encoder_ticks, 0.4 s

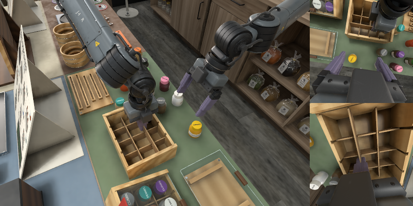R joints 42 20 -85 73 -60 -38 85, 373 -86 855, 0 0 -100, 72 -69 0, 2. L joints -20 16 -28 115 -21 -64 9, 303 52 959, 30 -30 -91, -71 -71 0, 94. Torso joints 656. Base. Camera 711 61 1415, -61 -19 -77, -31 95 1
2521,2272,1079,2883,1361,1614,3014,2,1821,2231,1724,3362,1812,1316,2149,94,656,0,0,2048

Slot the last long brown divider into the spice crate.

2518,2267,1074,2867,1375,1617,3000,0,1821,2231,1724,3362,1812,1316,2149,94,656,0,0,2048
